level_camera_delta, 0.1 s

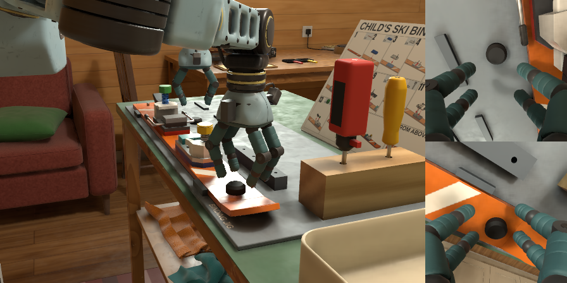R 49 270 694, -1 100 -2, 77 0 -64, 44, tips 19 -31 131, 19 29 131, -19 29 131, -19 -29 131. L -45 252 1165, 0 100 0, -100 0 -8, 45, tips 18 31 131, 19 -31 131, -19 -31 131, -19 31 131. Base. Camera 1140, 0 30 95, 100 0 0

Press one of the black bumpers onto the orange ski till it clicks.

R500496500500500500498t500502500i500501500m500500500r500500500 L500500500500500500501t500500500i500500500m500500500 B500500500
